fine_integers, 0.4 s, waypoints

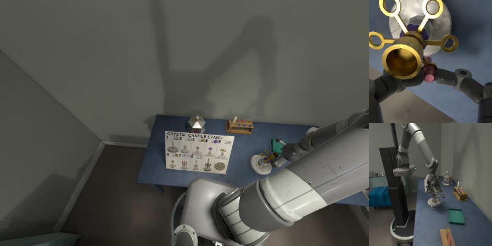R 423 -324 149, 0 0 -100, 75 -66 0, 12, tips 0 -20 157, 30 100 175, 0 15 159, -30 100 175. Base. Camera 12 175 905, 57 15 -80, 26 -97 0
42308,-32378,14873,-28568,-13014,64,1214,0,-2039,15668,3034,9989,17463,0,1505,15919,-3034,9980,17473,0,0,0

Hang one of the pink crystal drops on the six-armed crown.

42230,-32414,14588,-28637,-12901,18,52,0,-1282,15383,3034,9955,17481,0,108,15169,-3034,9952,17487,21,-2,-7
